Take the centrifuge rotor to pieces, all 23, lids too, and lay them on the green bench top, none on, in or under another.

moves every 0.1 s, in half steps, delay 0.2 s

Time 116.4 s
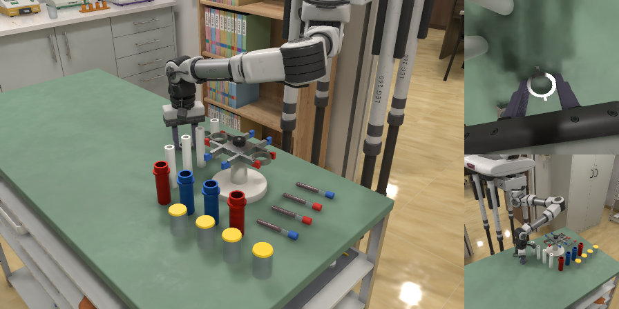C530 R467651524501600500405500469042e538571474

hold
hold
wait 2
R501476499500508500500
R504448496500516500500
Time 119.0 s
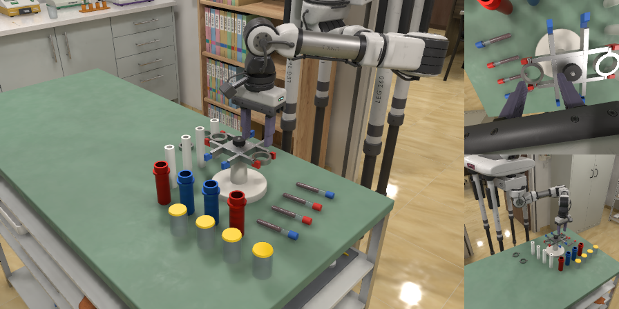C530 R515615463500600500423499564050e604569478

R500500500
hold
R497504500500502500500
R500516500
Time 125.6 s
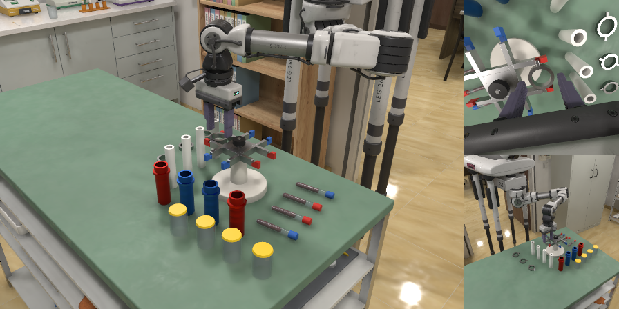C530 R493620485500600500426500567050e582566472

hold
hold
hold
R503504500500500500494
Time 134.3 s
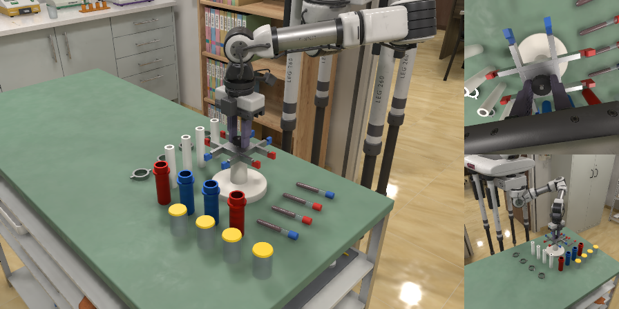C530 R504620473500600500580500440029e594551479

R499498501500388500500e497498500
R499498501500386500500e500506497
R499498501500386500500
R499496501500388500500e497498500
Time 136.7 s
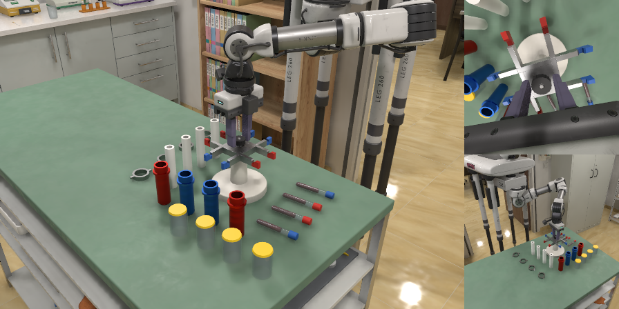C530 R504620473500600500579500562037e594553478

R500502500500606500500
R501502501500606500500
R499500501500606500500
R499500501500606500500
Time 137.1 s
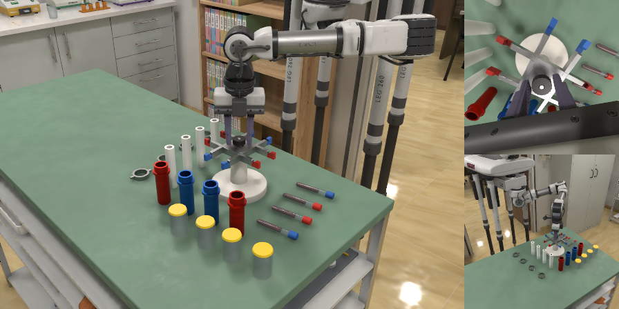C530 R504620473500600500599500490037e595559476

R500500500500606500500
R500500500500606500500e500530494
R500500500500606500500
R500502500500606500500
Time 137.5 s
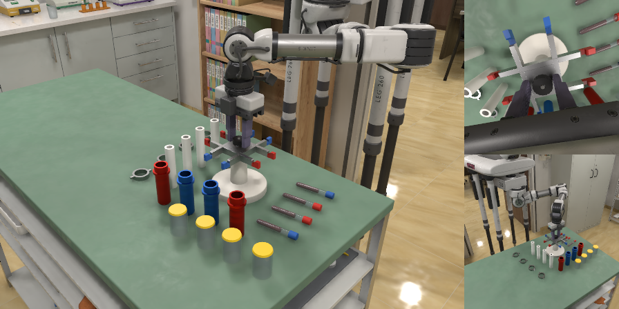C530 R504620473500600500564500423037e595564475

R500500500500606500500
R501500501500606500500
R501500499500606500500
R501500499500606500500
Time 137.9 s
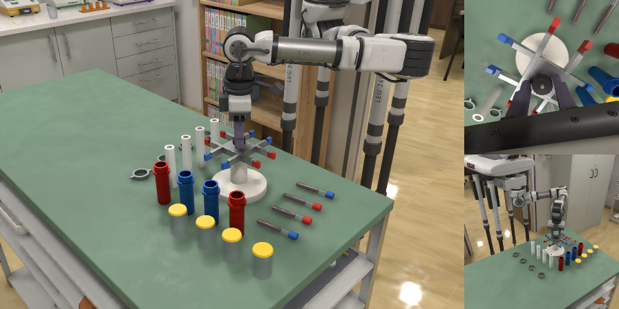C530 R504620473500600500493500400037e595569475

R500500500500606500500
R500500500500606500500
R500500500500606500500
R500502500500606500500
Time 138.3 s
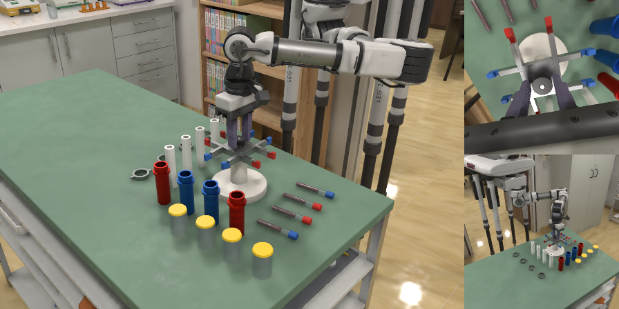C530 R505620473500600500425500434037e594572474

R500502500500606500500
R500502500500606500500e497518497
R500500500500604500500e500498500
R500502500500592500500e503476503
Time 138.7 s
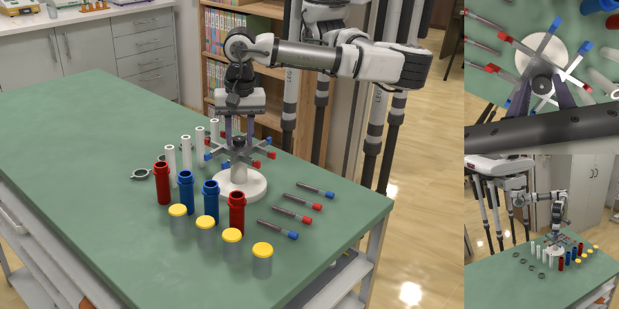C530 R505620473500600500400500505037e594575474

R500500500500576500489
R499498499500548500500
R499500499500518500500
R500500500500484500500
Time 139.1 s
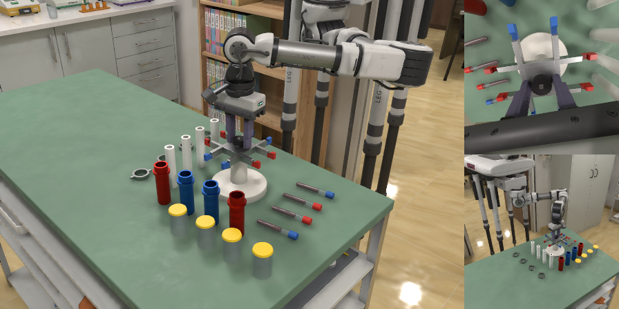C530 R505621473500600500424500565037e594573474

R500500500500454500500
R500498500500424500500
R500498500500404500500
R500498500500394500500
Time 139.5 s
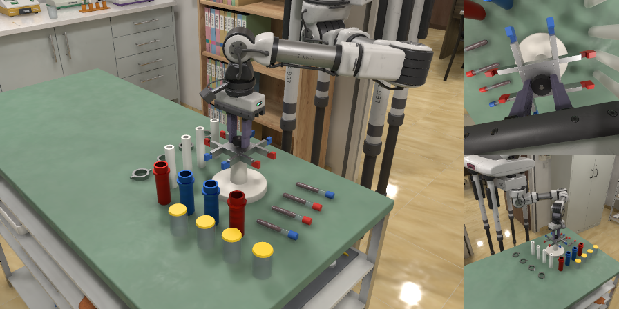C530 R505620473500600500420500560029e594572474

R501496501500392500500
R500496500500392500500
R500496500500392500500
R500496500500390500500
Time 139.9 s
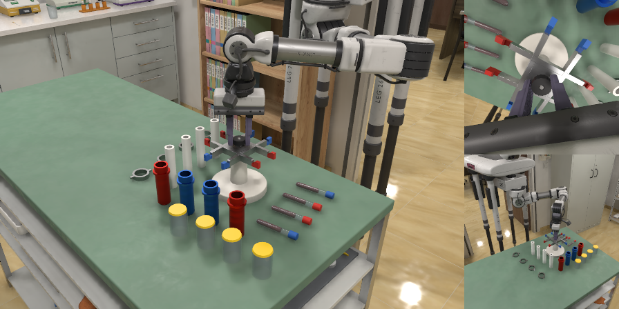C530 R504620473500600500400500491029e595569475

R500496500500390500500e500482503
R500496500500392500500
R500496500500392500500
R500496500500390500500
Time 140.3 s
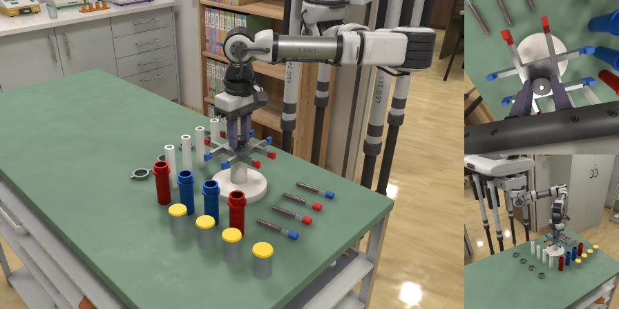C530 R504620473500600500436500423029e595564475

R500494500500390500500
R500494500500392500500
R500494500500392500500
R500494500500392500500
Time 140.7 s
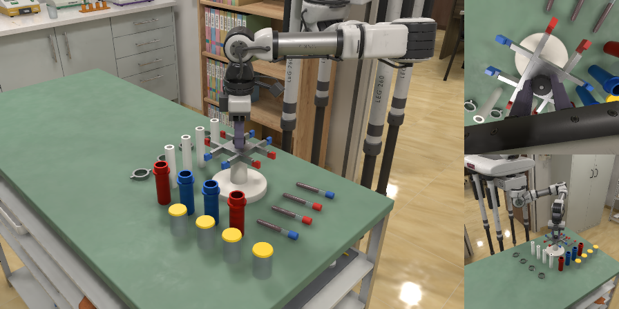C530 R504620473500600500510500400029e595559476

R499494501500392500500
R499494501500390500500
R499494501500390500500e496474507
R499494501500392500500e499504499
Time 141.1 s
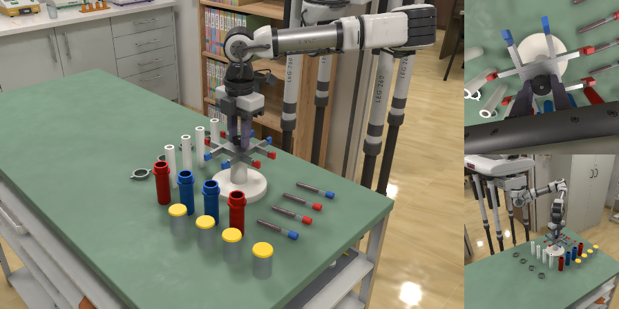C530 R504620473500600500577500436029e594553478

R499494501500392500500e500506497
R499494501500392500500
R499494501500392500500e500500500
R499494501500392500500e501506499
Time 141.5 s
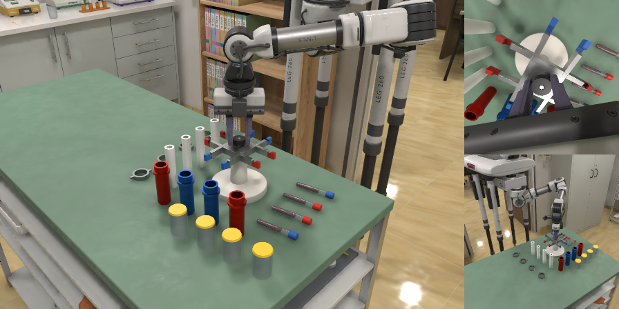C530 R504620472500600500599500510029e594552478

R500494503500394500500
R500494503500404500500
R500494503500422500500
R499494501500454500500
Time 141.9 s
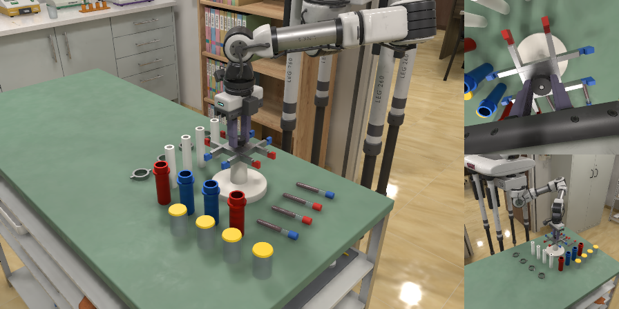C530 R504620472500600500564500577029e594550479

hold
hold
hold
R500500500500500500500
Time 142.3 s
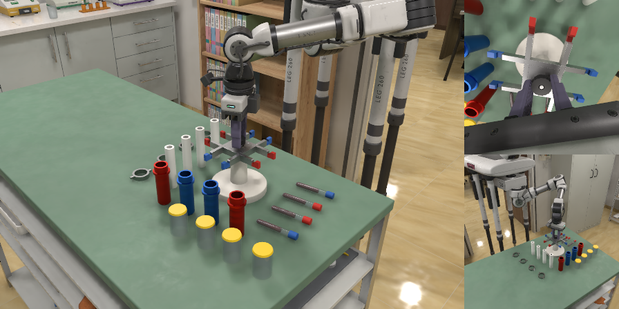C530 R505620473500600500531500595029e593547480

hold
hold
hold
R500500500500500500500
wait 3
R500496500500504500515
R500494500500510500508
R499494501500534500500
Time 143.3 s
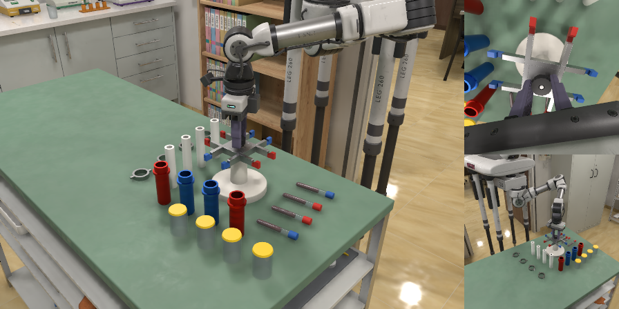C530 R505620473500600500531500595029e593547480

R500494503500560500500
R500500500500584500500
R501502499500598500500
R499502499500606500500
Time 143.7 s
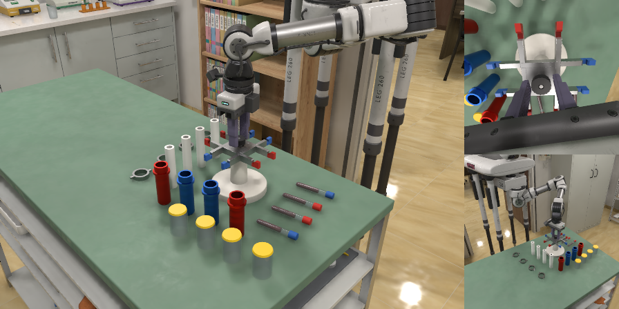C530 R504619473500600500559500581037e593548479

R500500500500606500500
R500500500500606500500e504536490
R500500500500606500500
R499500501500606500500
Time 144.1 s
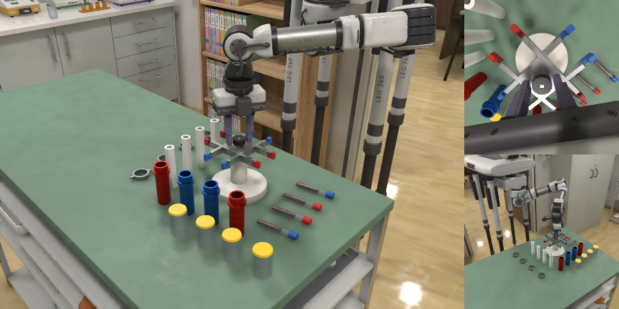C530 R504619473500600500598500519037e594554478

R499500501500606500500
R499500501500606500500
R500502500500606500500
R500500500500606500500
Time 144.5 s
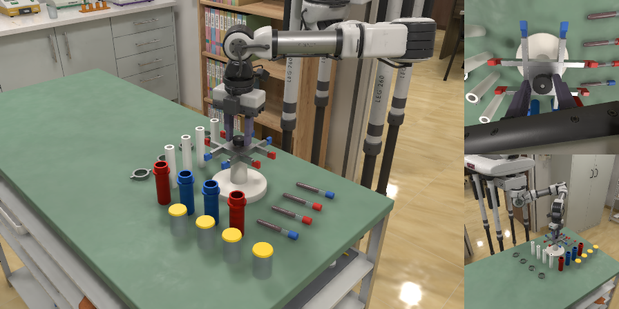C530 R504619473500600500583500445037e595560476

R503500500500606500500
R500500500500606500500
R500502500500606500500
R500502500500606500500e499526496
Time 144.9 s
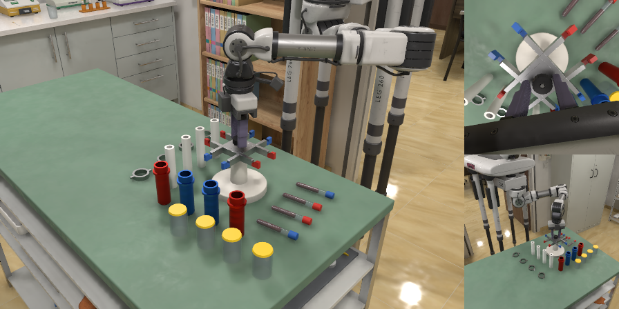C530 R504619473500600500521500402037e595564475

R501502501500606500500
R500500500500606500500
R500500500500606500500
R500500500500606500500
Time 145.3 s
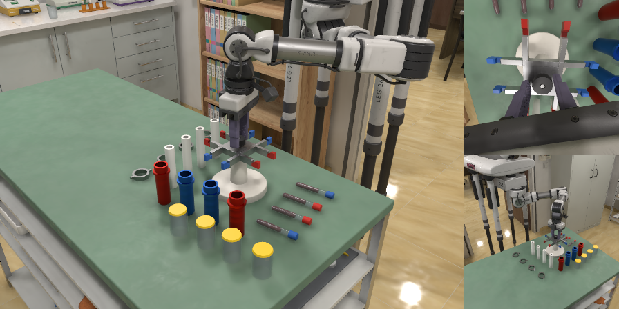C530 R504620473500600500447500415037e595569474

R500500500499606499500
R499500499499606499500
R499502499500606500500
R499502499500606500500
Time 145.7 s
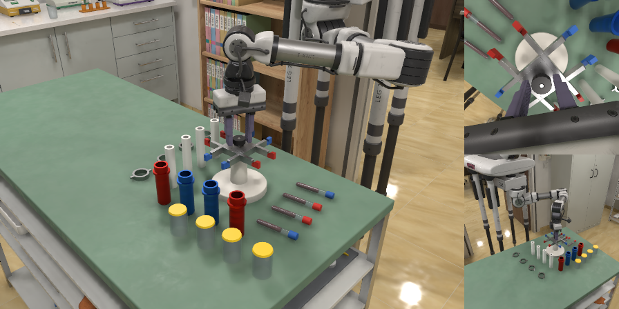C530 R504620473500600500403500476037e594572474

R500502500500604500500e497520497
R500500500500594500500e500496500
R500502500500576500489e503476503
R501500499500546500500
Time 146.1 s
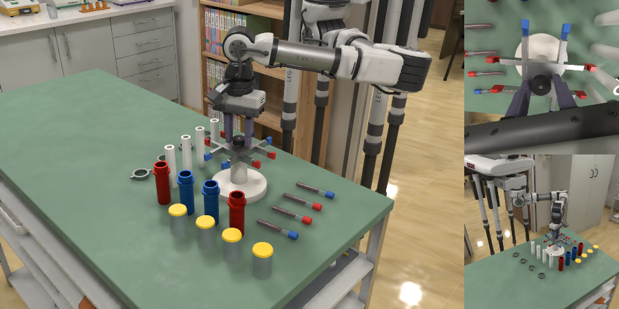C530 R504620473500600500413500549037e594575474

R500500500
R500500500500484500500
R500500500500456500500
R500500503500426500500
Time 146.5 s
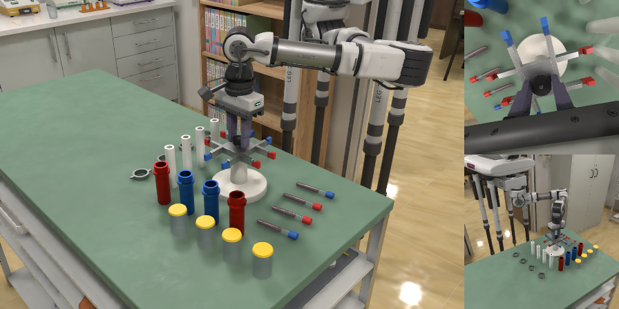C530 R504620473500600500429500570030e594573474

R500498503500402500500
R500498503500392500496
R499498501500390500500
R499498501500392500500
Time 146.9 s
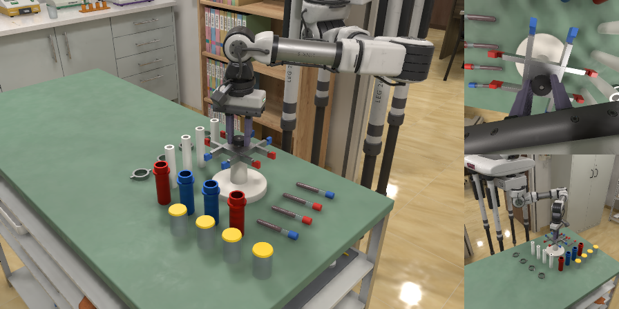C530 R504620473500600499402500521029e594570474

R499498501500392500500
R499498501500390500500
R499498501500390500500
R499498501500392500500
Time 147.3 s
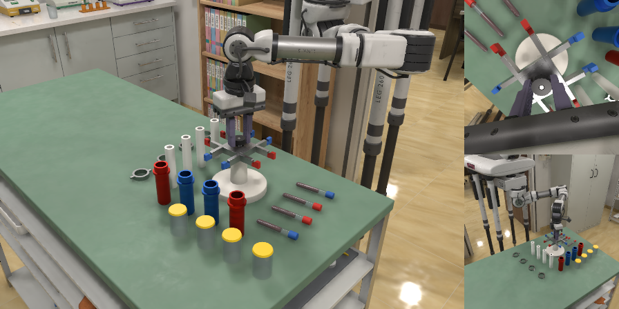C530 R504620473501600500416500445029e595566475

R499496501500392500500
R499496501500390500500
R499496501500390500500
R499496501500392500500
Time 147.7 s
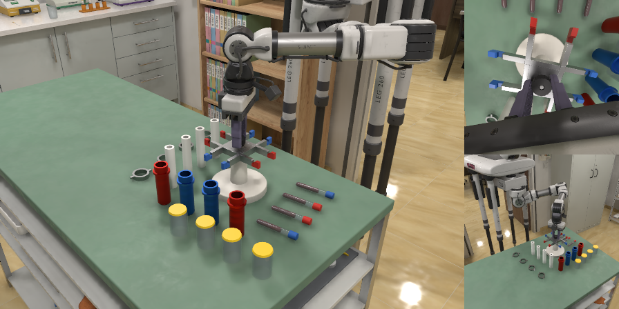C530 R504620473501600500480500402029e595561476

R499496501500392500500
R499496501499392501500
R499494501499392501500
R500494500500390500500e498476507
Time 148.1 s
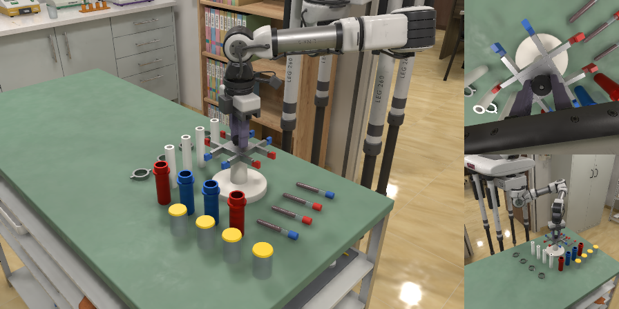C530 R504620473501600500555500417029e594555477

R500494500500390500500e501504499
R500494500500392500500e501506499
R500494500500392500500
R500494500500392500500e503500500
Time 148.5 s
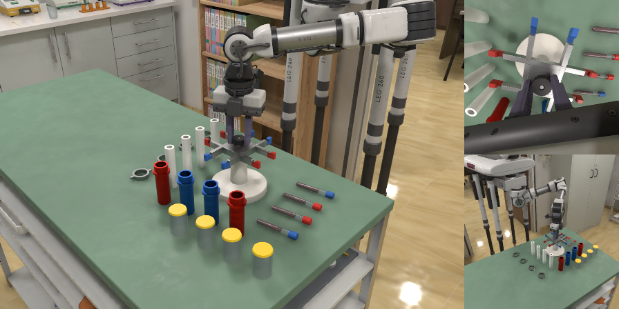C530 R504620473500600500598500481029e594552478

R500492500500390500500e501504499
R500492500500390500500e498488504
R501492501499394499500e496470510
R501492501499406499500
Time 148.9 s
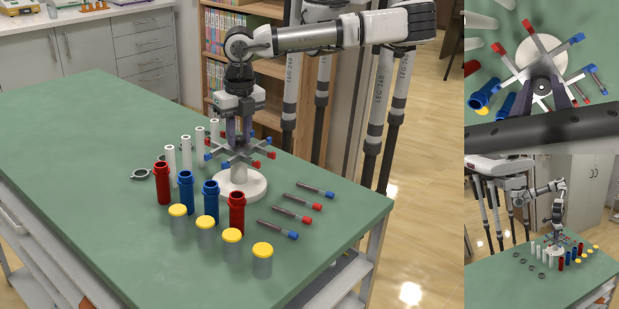C530 R504620473500600501583500556029e594552478

R501494501500422500500
R501494501500454500500
hold
R501494501500498500500
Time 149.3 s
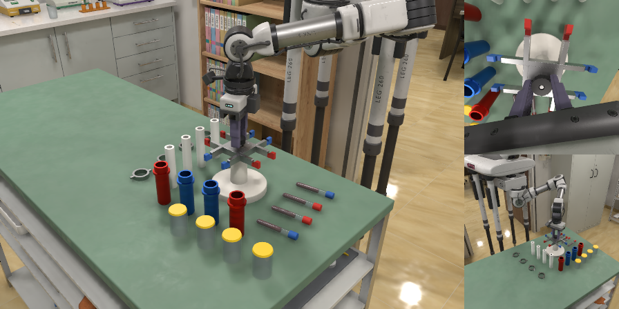C530 R504620473500600500534500594029e593546480

hold
R501498501
hold
hold
hold
R500500500
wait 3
R500500500500500500514
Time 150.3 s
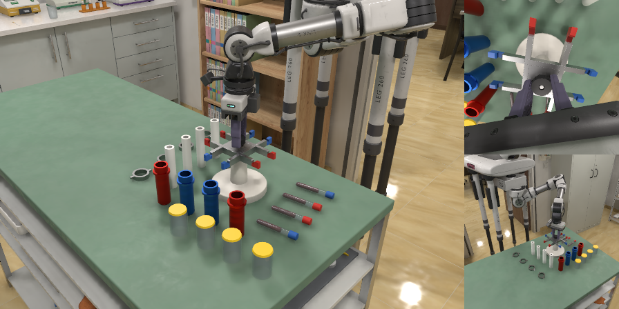C530 R504620473500600500531500595029e593546480

R501498501500502500508
R501496501500510500500
R501496501500534500500
R501496501500560500500
R500500500500584500500
R499502499500598500500
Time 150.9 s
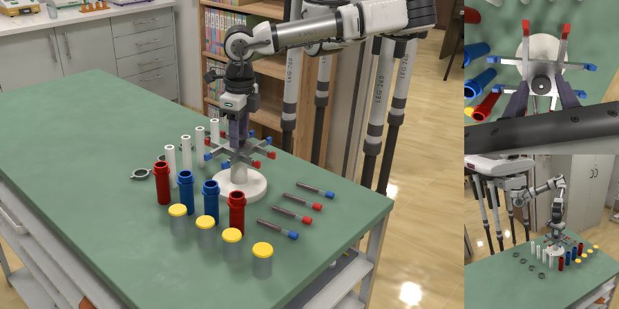C530 R504619473500600500547500588038e593546480

R500500500500604500500
R500500500500606500500
R500500500500606500500
R499502499500606500500e502534490
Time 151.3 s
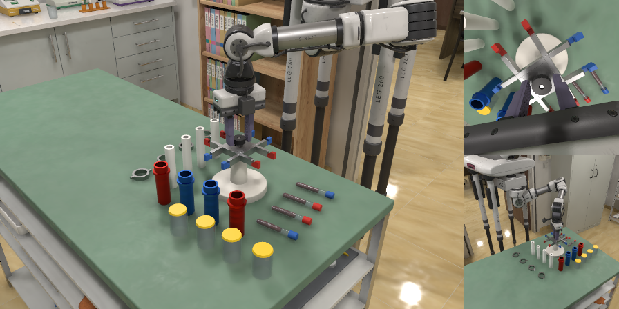C530 R504619473500600500593500537037e594552478

R500502500500606500500
R500500500500606500500
R500500503500606500500
R500500503500606500500
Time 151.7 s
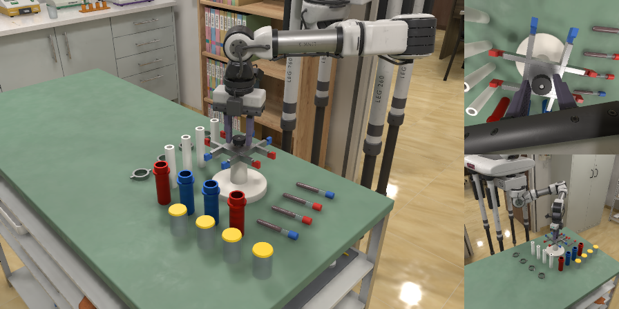C530 R504620473500600501592500462037e595558477

R500500500500606500500
R500500497500606500500
R499500499500606500500
R500500500500606500500
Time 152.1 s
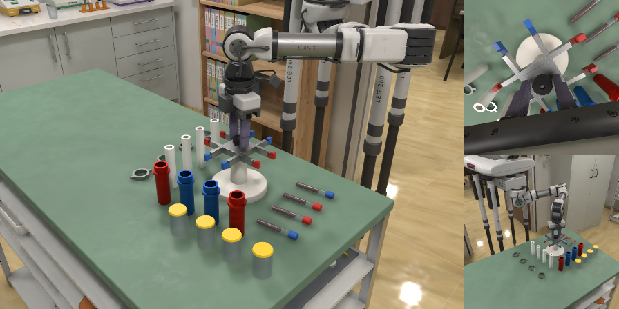C530 R504619473500600500540500408037e595563476

R500502500500606500500
R500502500500606500500e499526496
R501500501500606500500
R501500501500606500500
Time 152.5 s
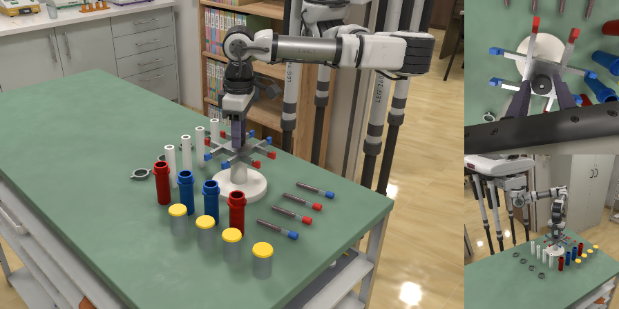C530 R504620473500600500465500406037e594567475

R501500499500606500500
R500500500500606500500
R500500500500606500500
R499500501500606500500
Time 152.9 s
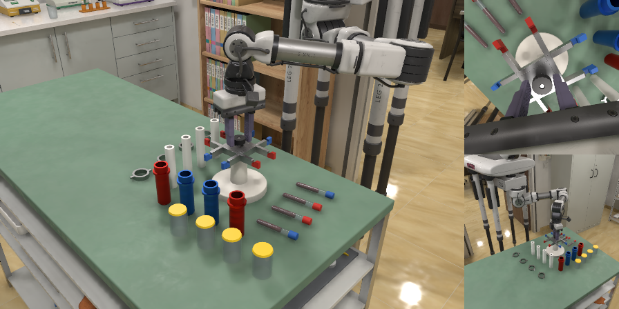C530 R505620473500600500409500458037e594571474

R499502499500606500500
R499502499500604500500
R500500500500594500500e497496500
R500500500500576500489e503476503
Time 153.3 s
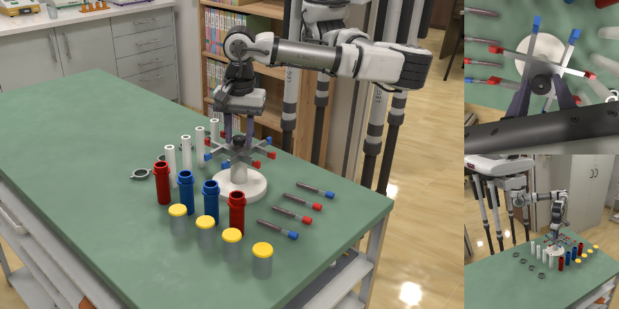C530 R504620473500600500405500533037e594574474

R500500500499548499500
R500500500499518499500
R499500501500484500500
R500500500501454501500
